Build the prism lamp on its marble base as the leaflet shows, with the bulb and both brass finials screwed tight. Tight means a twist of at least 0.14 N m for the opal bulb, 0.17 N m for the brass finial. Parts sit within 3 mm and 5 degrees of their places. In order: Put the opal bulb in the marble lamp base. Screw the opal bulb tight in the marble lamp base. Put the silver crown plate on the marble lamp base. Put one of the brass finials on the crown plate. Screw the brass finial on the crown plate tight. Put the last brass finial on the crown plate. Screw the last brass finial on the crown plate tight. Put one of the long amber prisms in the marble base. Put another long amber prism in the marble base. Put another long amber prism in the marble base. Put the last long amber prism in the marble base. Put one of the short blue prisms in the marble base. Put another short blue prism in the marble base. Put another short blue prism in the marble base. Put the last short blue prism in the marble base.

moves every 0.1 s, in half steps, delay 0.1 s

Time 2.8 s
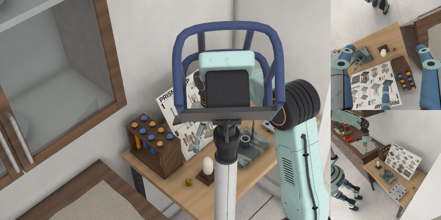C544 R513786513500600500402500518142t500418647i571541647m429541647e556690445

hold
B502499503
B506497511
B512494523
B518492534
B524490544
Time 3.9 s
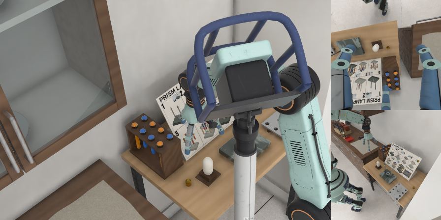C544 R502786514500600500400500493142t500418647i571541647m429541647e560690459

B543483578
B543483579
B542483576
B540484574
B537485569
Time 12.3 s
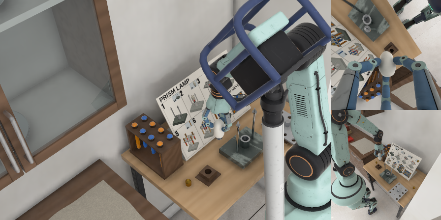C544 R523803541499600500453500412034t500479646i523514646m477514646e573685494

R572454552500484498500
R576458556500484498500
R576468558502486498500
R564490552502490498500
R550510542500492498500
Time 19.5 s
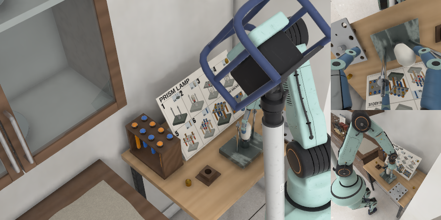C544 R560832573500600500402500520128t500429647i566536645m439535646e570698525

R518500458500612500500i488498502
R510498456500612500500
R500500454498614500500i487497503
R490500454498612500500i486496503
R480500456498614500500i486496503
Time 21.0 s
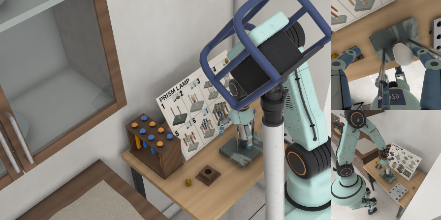C544 R543833555500600500597500475125t500430647i562535646m439535646e564695517

R486500518500562502500
R498500512500538500500
R506500510500520500500i486494502
R504502504500508500500
hold
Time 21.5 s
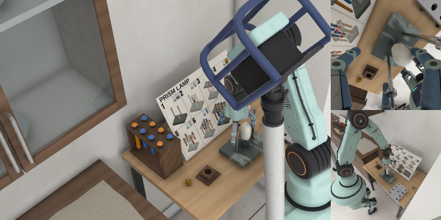C544 R541833561500600500571500430123t500430647i558533647m439535646e562697519

R498500498i492498501
Ri493498501
R498500498500498502500i494499501
R502500496500488502500i495499501
R508500492500470500500i496500501
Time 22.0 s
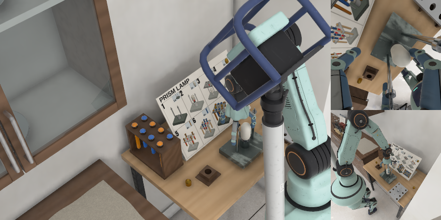C544 R541833561500600500570500429121t500430647i557533647m439535646e563697519

R514500482500436500500i497500501
R518500476500404500500i500500501
R524502476500390500500i502500500
R528502480500388500500i505501499
R530500486498388500500i506502498
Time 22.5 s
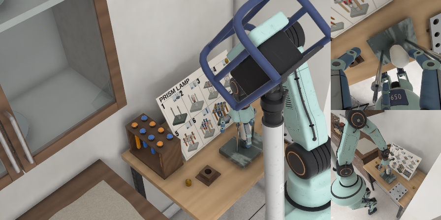C544 R546833556500600500599501488121t500430647i555533648m439535646e565695517

R534498492498386500500
R536500502500386500500
R536500508500386500500
R532500516500388498500
R528500522500386498500
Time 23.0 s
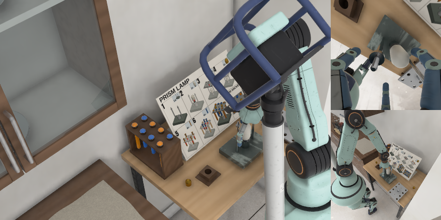C544 R555833555499600499559501581125t500430647i561535646m439535646e568694517

R522502526500384500500
R518502530500386500500
R510500536500388500500
R502498536500388500500
R494498534502388500500
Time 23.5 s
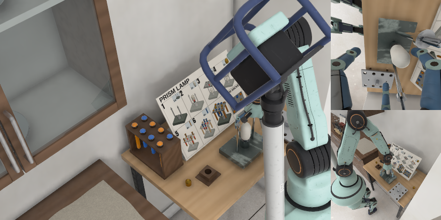C544 R560833563500600499457501591125t500430647i561535646m439535646e570695521

R488500534502386500500
R482500530500386500500
R476500524500388500500
R470500518500386500500
R466500512502386500500
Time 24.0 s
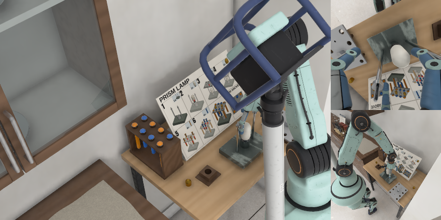C544 R557833571500600500400500507124t500430647i560535646m439535646e569698525

R466500504502386500500
R466498498500386500500
R466500490500388500500
R468502482500388500500
R474500474500388500500
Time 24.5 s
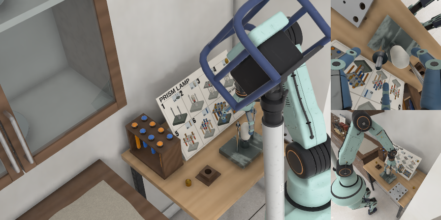C544 R547833572500600500447500416125t500430647i561535646m439535646e565699525

R480500472500394500500
R488500482500434502500
R496500494500478502500
hold
hold
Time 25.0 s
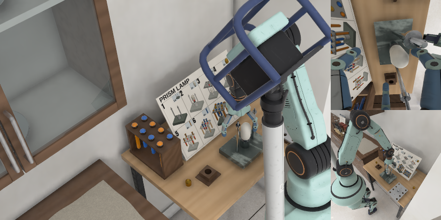C544 R543833567500600501515501401125t500430647i561535646m439535646e563698522

R490500508500508500500
R484500516500518500500
R492502520500534500500
R506500522500552500500
R520500524500580500500
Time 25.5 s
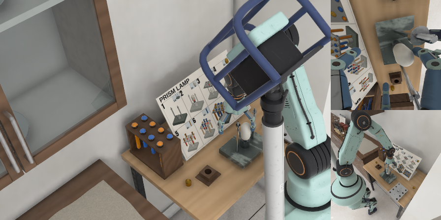C544 R541833570500600501501501400127t500430647i564536646m439535646e562699524

R530500528500602500500i496499501
R538500524500612500500i495498502
R544500516500614500500
R546500506500612500500i493498502
R548500498500612500500
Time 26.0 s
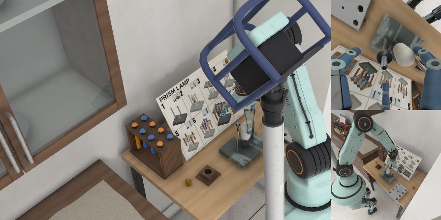C544 R548833575500600500428500430127t500429647i564536646m439535646e566700527

R544500488500612500500i492499502
R540500478500614498500i491498502
R534500470500616498500i490498502
R528500464500614500500i489498502
R520500460500612500500
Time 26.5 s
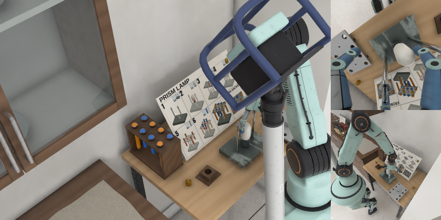C544 R561833571500600500408500539127t500429647i565536646m439535646e570697525

R512500456500612500500i488497502
R502500454500614500500i488497502
R492500454500614500500i487496502
R482500454498614500500
R474502458498614500500i488495501
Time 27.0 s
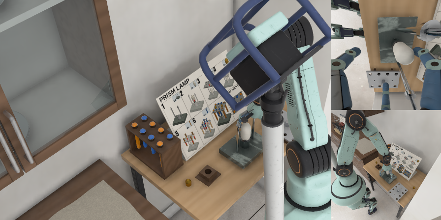C544 R562833560500600500490500600126t500429647i562537646m439535646e571694518

R466502464498616500500i488494501
R458502472500614500500
R456502482500612500500i489493502
R454502492500612502500
R454500502500612502500
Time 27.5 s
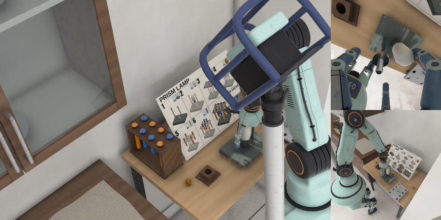C544 R554833553501600500576499565125t500429647i560537646m439535646e567693515

R456500510498612502500i490494502
R460500522498614502500
R466500530500610500500i489495503
R476500526500588500500
R488500518500562500500
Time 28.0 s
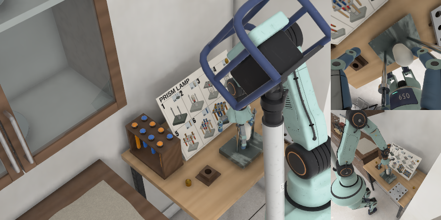C544 R542833558500600500590500456125t500430647i562534646m439535646e563696518

R500502512500536500500i487496502
R508502510500520500500
hold
R502502500500502502500i492499501
Ri494499501
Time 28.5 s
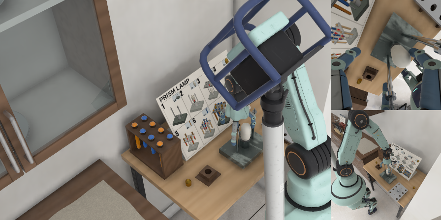C544 R541834561500600500570500429121t500430647i556532648m439535646e562697520

Ri496499501
R500500496500498500500i497499500
R504500494500488500500i498500500
R508500492500470500500i499500500
R514498484500436500500i500501500
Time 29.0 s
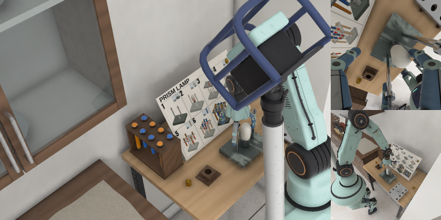C544 R542834561499600501573501431121t500430647i555533648m439535646e563697520

R518498474500404500500i504501499
R524500474500390500500i505502499
R530500480500388500500i506501499
R534500488498388500500i505501499
R534500494500388498500i502501500
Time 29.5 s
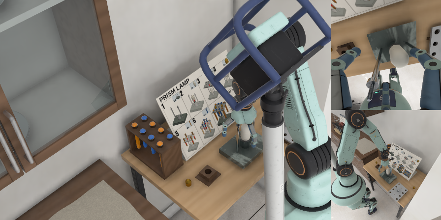C544 R548833555499600500600501509123t500430647i559535647m439535646e565695517

R534500500500388498500
R532500506500386500500
R530502516500386500500
R528502522500388500500
R522500526500386498500
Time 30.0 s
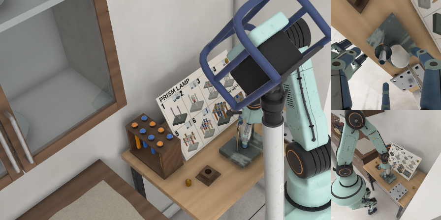C544 R556833556499600500550500587125t500430647i561536647m439535646e569694518

R516500530500386498500
R508500534500386500500
R502500536500388500500
R494500536500386500500
R488500532500388500500
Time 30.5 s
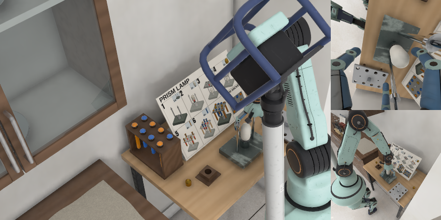C544 R560834564500600500448500586125t500430647i561536647m439535646e570696522

R482500528502388500500
R476500524502386500500
R470498518500386500500i501499499
R466498512500386500500
R466502504502388500500
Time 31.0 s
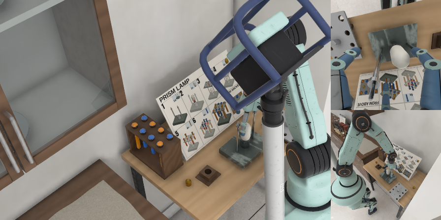C544 R555833572500600500401500485125t500430647i561535647m439535646e568699525

R466502496502386500500
R468500488500388500500
R468500482500386500500
R472500476500388500500
R478498476500396500500
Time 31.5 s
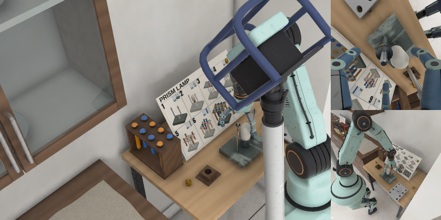C544 R545834570500600500466500406125t500430647i561535646m439535646e564699525

R488498484500434500500
hold
hold
hold
R490500506500508502500
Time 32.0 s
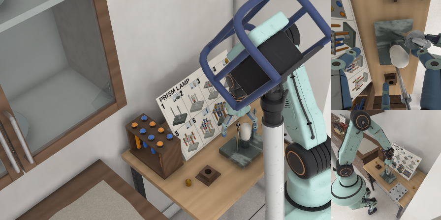C544 R543833567500600501515501401125t500430647i561535646m439535646e563698523

R484500514500518500500
R494500518500534500500
R508500522500552500500
R522500526500578500500i497500501
R532500530500600500500i496500501
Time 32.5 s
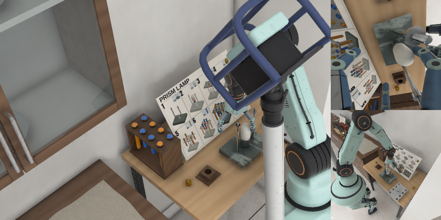C544 R542833571500600500490500401126t500430647i564535646m439535646e562700525

R540502524500612500500
R544504516500614500500i495499501
R546502504500614500500i494499502
R546500496500616500500
R544500486500614500500i493499502
